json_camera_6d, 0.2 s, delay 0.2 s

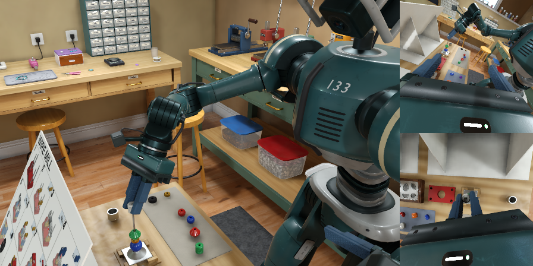R -142 155 784, -34 94 7, -73 -30 62, 17. L 147 173 517, -53 -22 82, 82 -39 42, 110. Base. Camera 630, 0 -90 -44
{"right": {"position": [-0.142, 0.155, 0.784], "rotation": [-0.599, -0.160, -0.785, -0.726, -0.303, 0.617], "gripper": 0.017}, "left": {"position": [0.147, 0.173, 0.517], "rotation": [-0.230, -0.893, -0.387, 0.817, -0.393, 0.422], "gripper": 0.110}, "base": [0.000, 0.000, 0.000]}

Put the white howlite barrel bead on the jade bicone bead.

{"right": {"position": [-0.143, 0.193, 0.803], "rotation": [-0.599, -0.161, -0.784, -0.726, -0.303, 0.617], "gripper": 0.009}, "left": {"position": [0.146, 0.174, 0.517], "rotation": [-0.231, -0.893, -0.387, 0.817, -0.394, 0.422], "gripper": 0.110}, "base": [0.000, 0.000, 0.000]}
